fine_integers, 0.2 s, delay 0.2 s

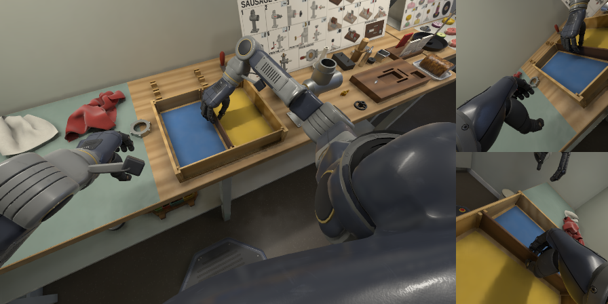R 531 -187 910, -1 10 -100, -11 99 10, 10, tips 15 35 123, 21 60 125, 3 59 125, -13 57 121, -28 58 109. L 401 94 1021, 14 -4 -99, -96 26 -14, 60, tips 15 -9 124, 21 -84 125, 4 -84 125, -12 -85 121, -28 -87 109. Base. Head -25 58. Camera 96 -30 1426, 48 -22 -85, -42 -91 0
53063,-18667,90968,1797,-31319,-1518,962,1493,3526,12295,2081,6030,12522,346,5946,12456,-1274,5742,12140,-2765,5758,10867,40098,9433,102108,-18544,24195,-1710,5959,1535,-924,12389,2086,-8375,12502,374,-8392,12516,-1234,-8455,12118,-2782,-8716,10935,0,0,0,-4370,10140

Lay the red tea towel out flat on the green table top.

53129,-18628,91043,1795,-31310,-1515,3188,1494,2352,12417,2080,7010,12541,346,6987,12557,-1205,7091,12144,-2745,7253,10955,40133,9447,102077,-18570,24171,-1690,5998,1549,-901,12388,2080,-8314,12502,380,-8350,12518,-1230,-8475,12119,-2798,-8699,10935,1,-1,-4,-4380,10116
